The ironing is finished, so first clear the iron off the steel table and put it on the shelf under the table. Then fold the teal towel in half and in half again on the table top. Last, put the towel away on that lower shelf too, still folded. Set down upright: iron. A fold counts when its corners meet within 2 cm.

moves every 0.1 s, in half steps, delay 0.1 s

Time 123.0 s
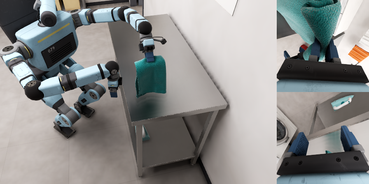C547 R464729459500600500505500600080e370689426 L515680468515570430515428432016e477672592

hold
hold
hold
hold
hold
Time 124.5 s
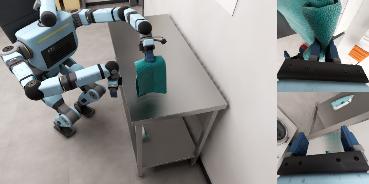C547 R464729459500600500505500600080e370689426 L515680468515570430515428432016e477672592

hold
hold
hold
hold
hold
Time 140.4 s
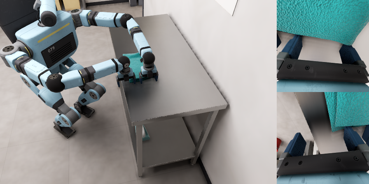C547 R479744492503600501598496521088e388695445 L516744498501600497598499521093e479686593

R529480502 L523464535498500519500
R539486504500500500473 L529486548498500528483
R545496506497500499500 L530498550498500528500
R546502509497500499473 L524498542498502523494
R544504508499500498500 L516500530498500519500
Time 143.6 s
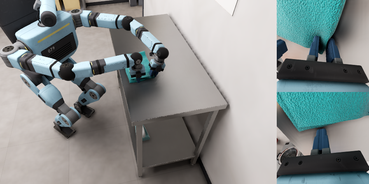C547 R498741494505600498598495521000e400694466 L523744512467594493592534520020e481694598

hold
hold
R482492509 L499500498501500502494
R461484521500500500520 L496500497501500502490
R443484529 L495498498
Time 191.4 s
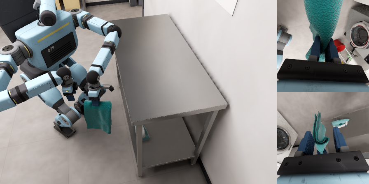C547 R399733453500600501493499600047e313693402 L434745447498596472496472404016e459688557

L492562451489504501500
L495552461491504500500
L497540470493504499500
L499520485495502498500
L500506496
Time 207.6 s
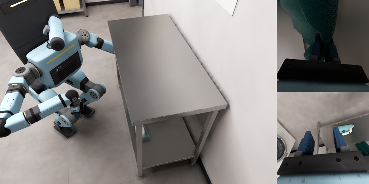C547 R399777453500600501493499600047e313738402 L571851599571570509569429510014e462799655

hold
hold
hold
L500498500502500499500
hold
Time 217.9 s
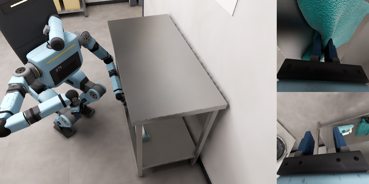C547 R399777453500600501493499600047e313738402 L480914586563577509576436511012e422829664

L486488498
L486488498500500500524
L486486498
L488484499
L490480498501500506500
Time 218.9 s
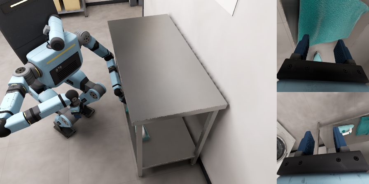C547 R399777453500600501493499600047e313738402 L473898584552585509584447514062e423825670

L504428467501476497500
L504438467502478495511
L503452474502482495500
L503466483502488495500
L502484490501494497500
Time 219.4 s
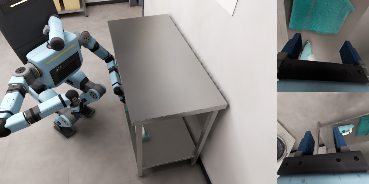C547 R399777453500600501493499600047e313738402 L474881576551584519578445529094e425827663

L501496497
hold
hold
hold
hold
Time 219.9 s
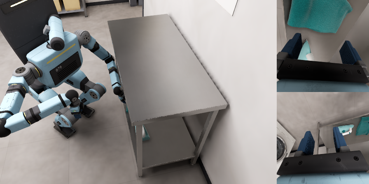C547 R399777453500600501493499600047e313738402 L474880575552583520577445530094e425828662

L500500500
hold
hold
hold
hold
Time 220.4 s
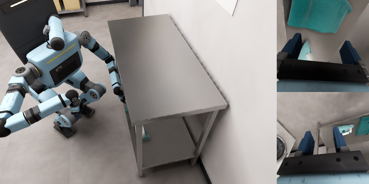C547 R399777453500600501493499600047e313738402 L474880575552583520578445530094e425828662

done
